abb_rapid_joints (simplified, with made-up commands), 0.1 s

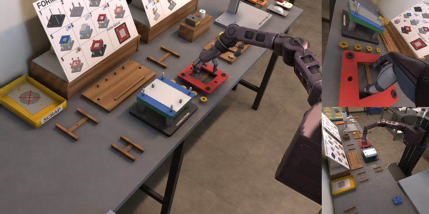R joints 88 55 -106 53 135 -58 -63, 568 -359 44, -6 4 -100, 68 73 -1, 59, tips 12 2 104, 18 68 105, 3 80 105, -10 71 102, -16 31 84. Torso joints 568. Base. Camera 83 892 1080, 34 -64 -69, -82 -56 11
MoveAbsJ [87.8,55.2,-105.6,52.6,135.2,-58.3,-63.5], v10, fine, tool0;
g_MoveTo 59.1;
Set_thumb [12.5,2.2,104.4];
Set_index [17.6,67.6,105.2];
Set_middle [3.1,80.3,105.0];
Set_ring [-10.3,71.5,101.9];
Set_little [-15.5,30.6,84.1];
Set_torso [568.3];
Set_base [0.0,0.0,0.0];

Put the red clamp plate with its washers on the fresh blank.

MoveAbsJ [85.1,54.3,-104.5,50.5,136.3,-58.2,-65.4], v150, fine, tool0;
g_MoveTo 59.4;
Set_thumb [12.5,1.8,104.3];
Set_index [17.7,67.3,105.2];
Set_middle [3.2,80.5,105.0];
Set_ring [-10.3,71.9,101.9];
Set_little [-14.5,28.6,81.1];
Set_base [-0.1,0.1,0.0];
